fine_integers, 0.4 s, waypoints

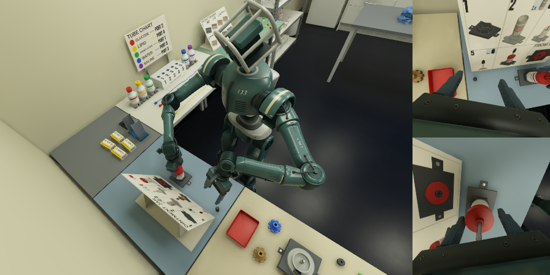R 515 -23 96, 0 -1 -100, -80 -60 1, 72. L 486 259 222, 43 -3 -90, -10 -100 -1, 80. Base. Camera 664 555 1060, -33 -53 -78, -78 62 -8
51547,-2342,9609,27993,-13956,96,7215,48599,25863,22152,30478,-1488,6906,8002,0,0,0

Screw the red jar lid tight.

51719,-2468,9615,31232,-777,217,7214,48611,25873,22139,30479,-1489,6904,8002,16,-2,-4
